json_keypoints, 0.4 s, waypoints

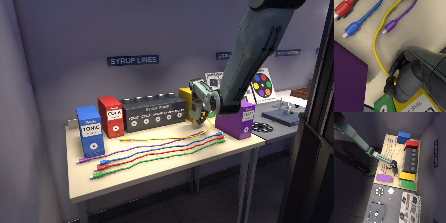R 265 -624 901, -40 -74 -54, 49 32 -81, 0, tips 22 42 129, 25 65 130, 8 54 75, -14 52 67. Base. Camera 193 595 1364, 24 -91 -33, -97 -25 -1
{"arm": {"points": [313.6, -535.6, 966.2, 260.1, -627.3, 909.5, 270.0, -620.9, 893.3], "thumb": [22.3, 42.4, 129.0], "index": [25.5, 65.1, 130.4], "middle": [8.4, 54.4, 75.2], "ring": [-13.6, 51.7, 66.9]}, "base": [0.0, 0.0, 0.000]}

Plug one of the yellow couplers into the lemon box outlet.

{"arm": {"points": [319.2, -540.5, 966.2, 265.3, -632.2, 909.6, 275.5, -625.7, 893.1], "thumb": [23.1, 52.6, 123.9], "index": [26.9, 56.0, 125.2], "middle": [8.4, 53.2, 75.3], "ring": [-13.6, 51.0, 67.1]}}
